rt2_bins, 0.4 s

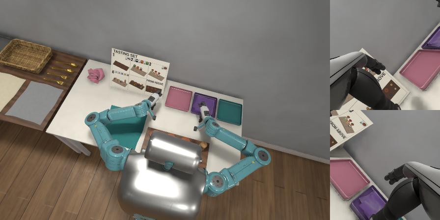R 530 -149 991, 37 10 -93, 90 24 38, 96, tips 15 -10 124, 22 104 125, 4 104 125. L 529 153 991, 36 -9 -93, -89 24 -38, 96, tips 15 10 124, 22 -104 125, 4 -104 125. Base. Camera -71 51 2051, 46 3 -89, 24 -97 10

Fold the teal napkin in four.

0 128 128 128 128 128 128 0 128 128 128 128 128 128 128 128 128 128 128 128 128 128 128 0 128 128 128 128 128 128 128 128 128 119 142 128
